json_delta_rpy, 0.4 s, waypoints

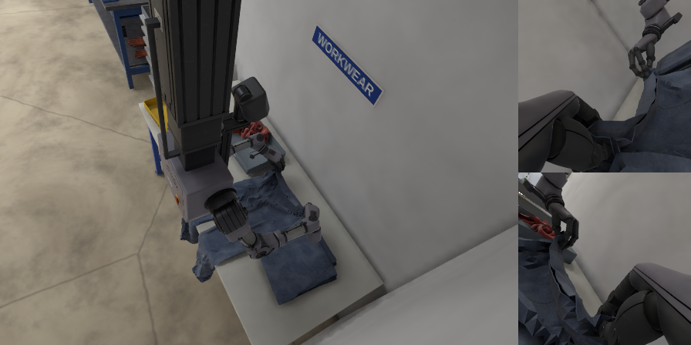R 581 -150 887, 27 41 -87, 51 71 49, 0, tips 10 43 123, 21 50 126, 5 58 124, -11 49 122, -29 50 109. L 580 147 888, 26 -42 -87, -49 72 -49, 0, tips 12 -50 122, 22 -63 125, 5 -64 126, -12 -57 121, -30 -58 109. Base. Camera -261 -645 2415, 39 44 -81, 86 -48 16

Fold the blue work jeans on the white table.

{"right": {"position": {"x": 48.2, "y": -1.8, "z": -8.7}, "rotation": {"roll": -5.7, "pitch": 3.8, "yaw": -5.0}, "thumb": {"thumb_x": 9.5, "thumb_y": 31.0, "thumb_z": -17.5}, "index": {"index_x": -1.9, "index_y": -21.8, "index_z": -10.8}, "middle": {"middle_x": 0.0, "middle_y": -5.4, "middle_z": -3.2}, "ring": {"ring_x": -0.1, "ring_y": 0.5, "ring_z": 0.0}, "little": {"little_x": 0.4, "little_y": 0.2, "little_z": 0.0}}, "left": {"position": {"x": 47.7, "y": -1.5, "z": -9.1}, "rotation": {"roll": 6.0, "pitch": 3.5, "yaw": 6.5}, "thumb": {"thumb_x": 7.8, "thumb_y": -28.1, "thumb_z": -16.7}, "index": {"index_x": -1.9, "index_y": 19.6, "index_z": -7.7}, "middle": {"middle_x": 0.0, "middle_y": 11.6, "middle_z": -5.1}, "ring": {"ring_x": -0.3, "ring_y": -0.3, "ring_z": 0.0}, "little": {"little_x": 0.0, "little_y": -0.6, "little_z": 0.1}}, "base": {"forward": -0.1, "left": 0.0, "turn_left": 0.0}}
